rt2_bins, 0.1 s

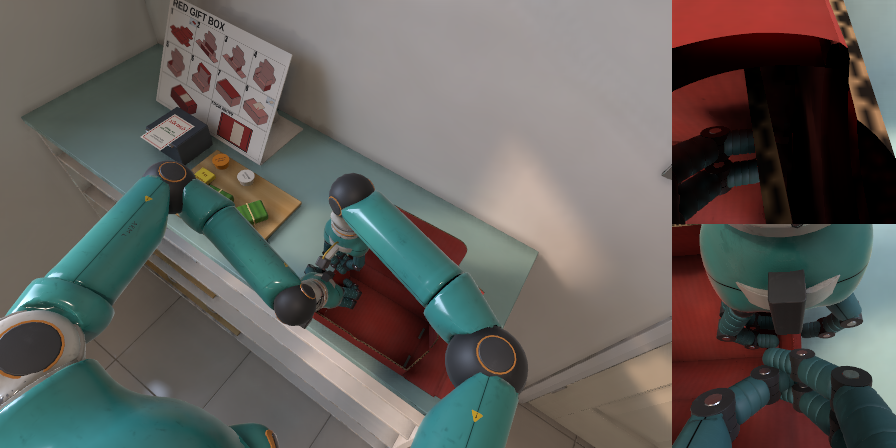R 511 73 926, 3 0 -100, -5 100 0, 0, tips 0 5 140, 12 -7 142, -12 -6 142. L 512 79 840, 67 4 -74, -4 100 2, 23, tips 0 21 129, 12 -20 130, -12 -19 130. Base. Camera 158 -110 1645, 49 29 -82, 59 -80 7

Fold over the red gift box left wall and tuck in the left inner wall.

0 128 128 128 128 128 128 255 128 128 128 128 128 128 128 128 128 128 128 128 128 128 128 210 128 128 128 128 128 128 128 128 128 128 128 128
